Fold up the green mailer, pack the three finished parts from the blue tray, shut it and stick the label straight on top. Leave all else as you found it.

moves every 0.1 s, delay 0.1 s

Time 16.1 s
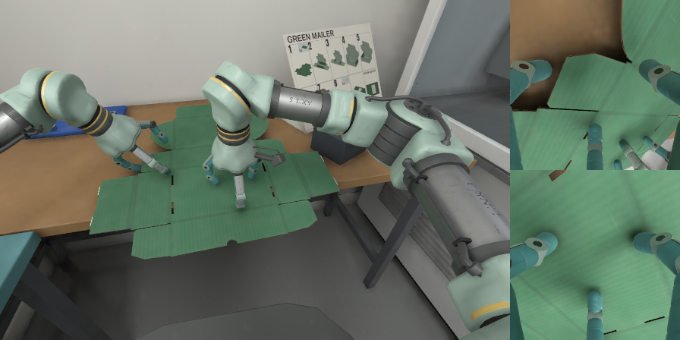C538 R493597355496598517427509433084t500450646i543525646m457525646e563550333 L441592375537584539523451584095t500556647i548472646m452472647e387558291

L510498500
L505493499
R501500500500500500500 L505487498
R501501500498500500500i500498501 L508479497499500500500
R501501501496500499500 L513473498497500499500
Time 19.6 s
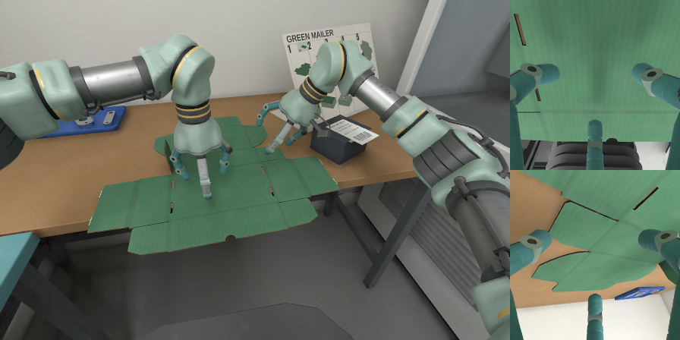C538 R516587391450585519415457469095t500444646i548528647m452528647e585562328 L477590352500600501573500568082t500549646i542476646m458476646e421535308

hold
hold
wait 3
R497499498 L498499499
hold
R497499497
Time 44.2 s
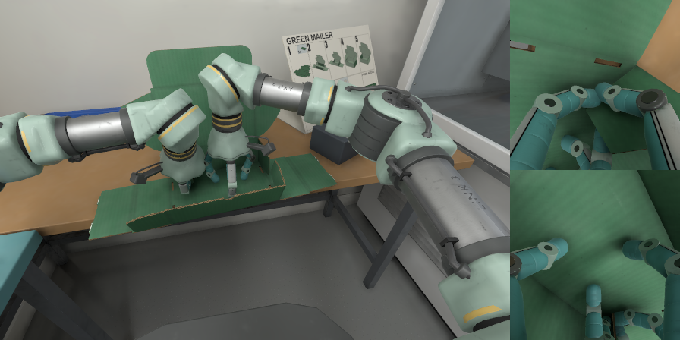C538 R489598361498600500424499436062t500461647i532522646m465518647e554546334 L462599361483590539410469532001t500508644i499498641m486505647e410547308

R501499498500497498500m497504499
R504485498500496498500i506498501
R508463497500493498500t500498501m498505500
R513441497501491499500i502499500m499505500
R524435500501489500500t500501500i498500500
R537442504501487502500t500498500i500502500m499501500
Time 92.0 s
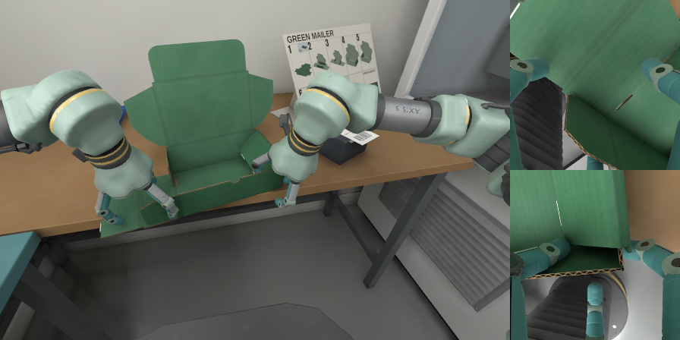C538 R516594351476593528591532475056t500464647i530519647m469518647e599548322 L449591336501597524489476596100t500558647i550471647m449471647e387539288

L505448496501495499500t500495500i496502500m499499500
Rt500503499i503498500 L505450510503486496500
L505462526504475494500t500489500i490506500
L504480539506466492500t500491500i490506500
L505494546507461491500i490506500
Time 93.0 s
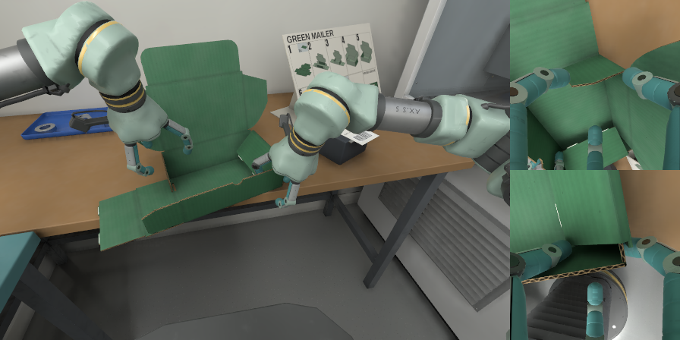C538 R516594351476593528591532475056t500465646i533518647m469518647e598548322 L453577358496593536426473561069t500536647i529483647m448471647e399537297

Rt500499500 L501538504t500497499i496502499m504502500
L501531500501499500500t500493498i490506497m511506500
Ri499499499 L501521498t500492500i494503500m505503500
Ri498499499 L502510499t500489501i492505501m509505500
R500498500 L503504500t500497501i498501502m504502500
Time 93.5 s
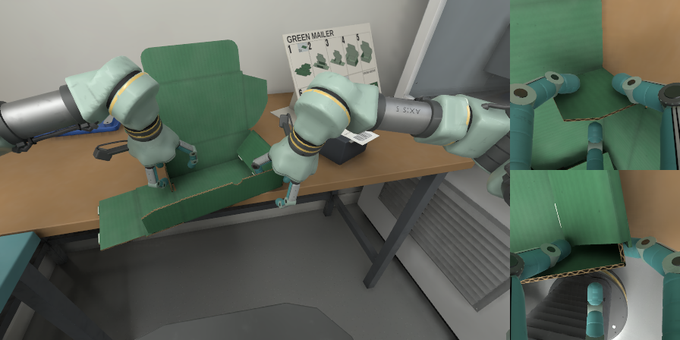C538 R516594351476593528591532475056t500464646i532518647m469518647e599548322 L454590360495593537422473556052t500526646i521488645m455475647e399544299

R501496500 L505500501t500494500i496502501
R503492501 L505499500t500493499i495503499m504502499
R506488501i499499500 Lt500494499i494503499m504502499
R506486504498499499500 L501498499t500494500i495503500m504502500
R504486508495497498500t500501500 Lt500495500i496502500m504502500
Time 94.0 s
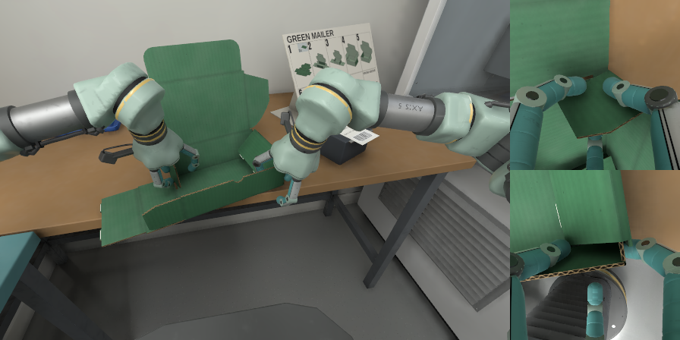C538 R517592351476593528591532475056t500464647i531518646m469518647e599547322 L455592360495593537422473556037t500517647i515491647m461478646e400545300

R500488512492495497500 L500499499t500495500i496502500m504502500
R497490514490494496500 L500501498t500494500i495503500m504503500
R495492515490494495500t500503499i497498499m503498499 L500503497t500495500i495503500m504503500
R494493514491495496500t500507498i491494497m509494497 L500505496t500494500i495503500m504502500
R493495512494496497500t500512497i485491495m515491495 L500506495t500494499i495503499m504502500
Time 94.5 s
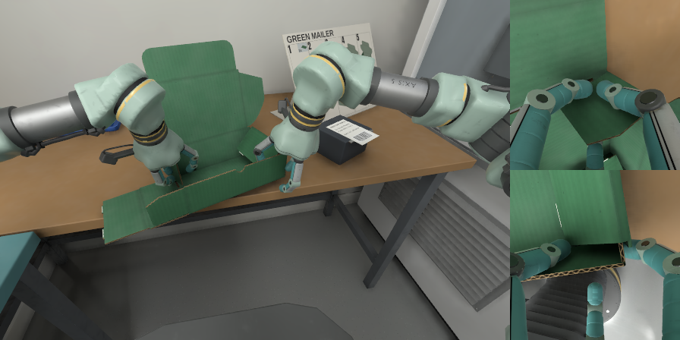C538 R517588357479597515595524478054t500465646i530519646m470517646e593542324 L455592360495593537422473556022t500509647i509495647m467481646e399545300

R493497510 L501505496i496503499m504502500
R494498508t500509497i489491496m509495497 L501503497t500497499i496503499m504502500
R495499506t500510498i490491497m506497499 Lm504502500
R497500503502500500500t500510497i489490496m505497499 Lm504502500
R500502500503501501500t500510497m504498499 Lm504502500
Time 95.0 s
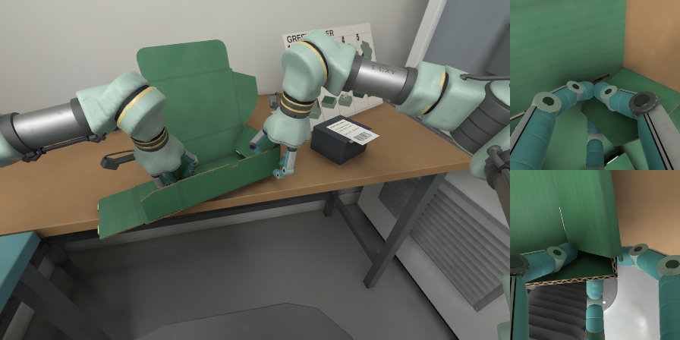C538 R514587361481598510596521480032t500472645i521517645m485508642e589540325 L455594359495593537422473556014t500507647i506496648m473484646e399547300

R503504498505501502500 Lm504502500
R504506497505501503500 Lm504502500
R505507497505500503500 Lm504503500
R505507497505500503500 L500499499m504503500
R505506497505500503500 Lm504503500
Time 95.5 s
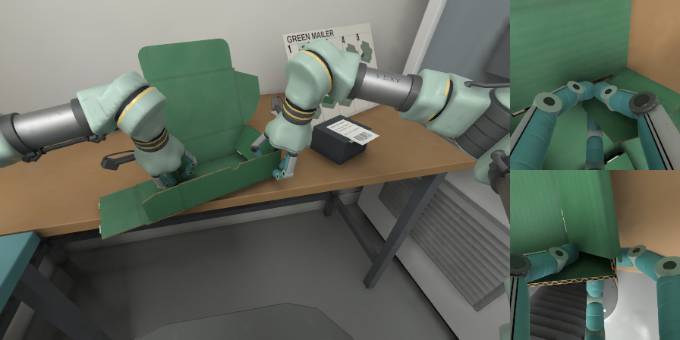C538 R515590361478596517595525480028t500473645i520516645m488507641e593544324 L455594359495593537422473556010t500507647i506496648m478487646e399547300

R505506496506501503500 Lm504502500
R505506496506501503500 Lm504502500
R504506496506500503500 Lm504502500
R503504497504500502500 Lm504502500
Lm504502500
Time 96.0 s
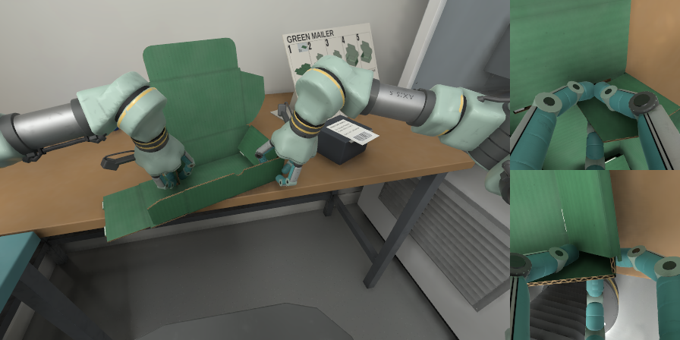C538 R517593360474593525593531482028t500473645i520516645m488507641e599548322 L455595359495593537422473556006t500507647i506496648m484491647e399547300

Lm504502500
R500499499 Lm504503500
R500500499 Lm504503500
R500502499 Lt500496498i495504497m503502498
R500503499 Lt500491495i489507493m509505495
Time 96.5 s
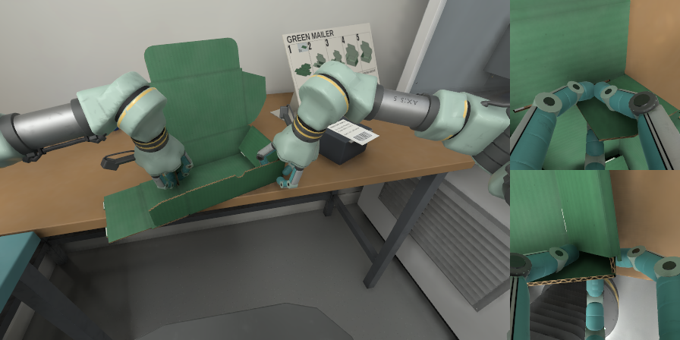C538 R518593360473593526593532482028t500473645i519516645m488507641e599548322 L455594359495593537422473556003t500507647i506496648m488493647e399547300

Lt500486492i483511488m514508490
R500503499500500500500 Lt500485492i482512487m515509490
Lt500486492
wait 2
R500502498
R500501498
R501500497
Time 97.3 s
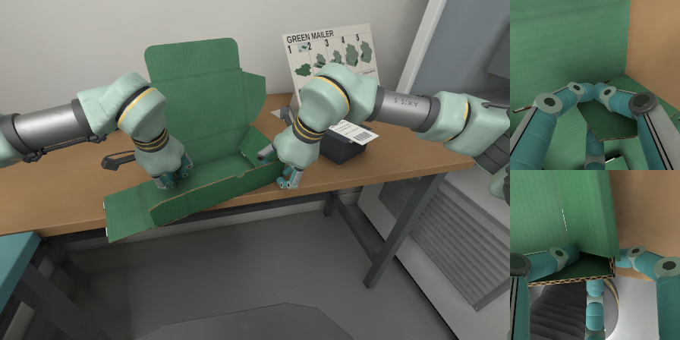C538 R518594360473593527593532483027t500473645i519516645m488507641e599548322 L455595359495593537422473556000t500505647i505496647m489494646e399547300

R502499497
R503498496
R503496496i491491495
R503494497t500505499i495493498m497502502 L501500499500498499500
R503491498t500499501i503498501m489506505 L501501499500497499500
R502489501498498499500t500492502i511503502m482510506 L502504499500495499500
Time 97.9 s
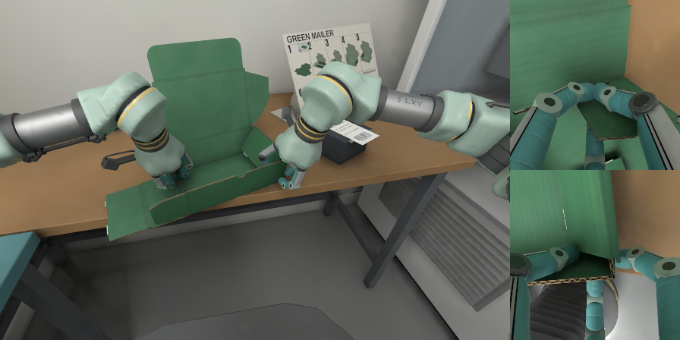C538 R519593359473593526593532482027t500473645i518516644m488507641e600548321 L455595359495593537421473556000t500505647i505496647m490494645e399547300

R501488504496497498500t500491501i512503502m484509504 L503507499500493499500
R499489507494495496500t500492501i513503502 L503510499500492499500
R498490509492493495500t500495500i506500500 L503511500500491499500
R496492511491493495500t500498500i502499500 L502512500500491498500
R495492511492493495500t500501500 L503512500500492498500
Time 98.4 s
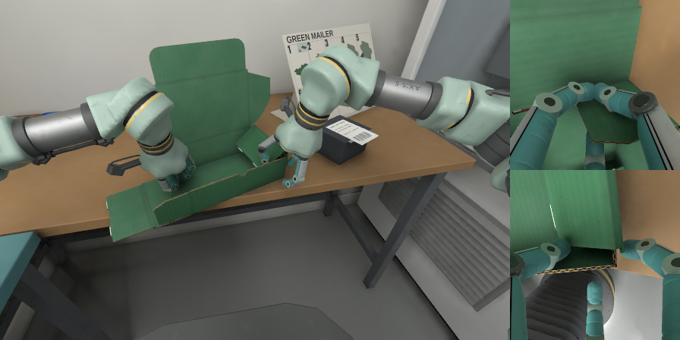C538 R519589361476596517595526486057t500462647i532519647m470517647e595543323 L457597360493593537415474547000t500505647i505496647m490494645e401549302

R494494510494495496500t500502500 L502511500500493499500
R493495509496496497500t500503499i496496499m504498499 L502512499500495499500i483510488
R493497508t500507498i490492497m510494497 L501512499m514506493
R493498508t500512497i484487495m516491495
R492500507t500512496i483486493m515491494 L500511499498499500500
